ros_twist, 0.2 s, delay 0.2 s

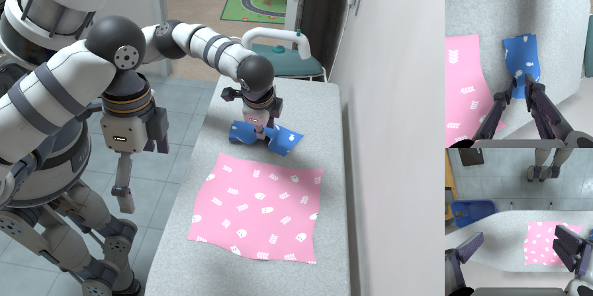R 371 -249 1102, 0 0 -100, 0 100 0, 120. L 531 94 951, 7 42 -90, 17 89 43, 22. Camera 574 -641 1558, -14 72 -68, 98 19 0

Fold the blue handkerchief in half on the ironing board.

right_twist: {linear: {x: 0.000, y: 0.000, z: 0.000}, angular: {x: 0.00, y: 0.00, z: 0.00}}
right_gripper: {position: 0.120}
left_twist: {linear: {x: 0.008, y: 0.029, z: 0.043}, angular: {x: -0.22, y: 0.34, z: -1.30}}
left_gripper: {position: 0.022}
